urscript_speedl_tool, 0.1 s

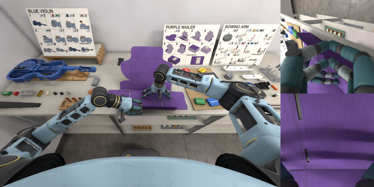R 109 545 357, 0 100 0, -100 0 3, 112, tips 18 -93 114, 19 94 113, -19 94 113, -19 -94 113. L 3 465 219, 76 65 4, -65 76 -4, 0, tips 19 8 127, 19 -3 126, -19 -4 125, -19 8 127. Base. Head 0 55. Camera 542, 0 82 57, 100 0 0

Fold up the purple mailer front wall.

speedl(in_tool([0.000, 0.000, 0.000, 0.00, 0.00, 0.00]), a=5) # right
rq_move(0) # right
set_thumb([0.000, 0.000, 0.000]) # right
set_index([0.000, 0.000, 0.000]) # right
set_middle([0.000, 0.000, 0.000]) # right
set_ring([0.000, 0.000, 0.000]) # right
speedl(in_tool([-0.096, 0.014, 0.009, -0.13, 0.13, 0.12]), a=5) # left
rq_move(255) # left
set_thumb([0.000, 0.047, 0.017]) # left
set_index([0.000, -0.055, 0.037]) # left
set_middle([0.000, -0.060, 0.033]) # left
set_ring([0.000, 0.053, 0.040]) # left
set_base([0.000, 0.000, 0.00])
set_head([0.00, 0.00])
